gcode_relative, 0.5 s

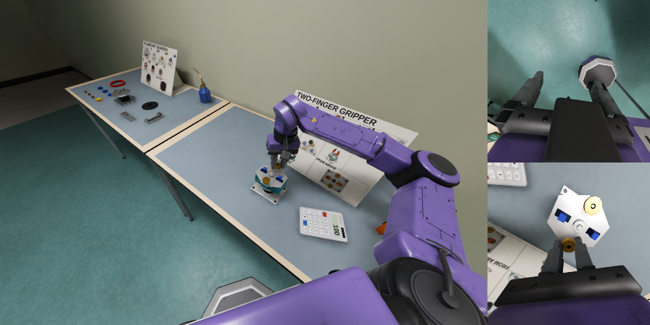R 472 -242 922, 0 0 -100, 22 98 0, 25. L 399 481 1074, 0 0 -100, 0 -100 0, 94. Base. Head -15 48. Camera 126 -20 1366, 65 -17 -74, -26 -97 0

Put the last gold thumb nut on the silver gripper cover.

T1 G91 G1 X0.6 Y-0.5 Z-3.5 A0.0 B0.0 C0.0 S0.0
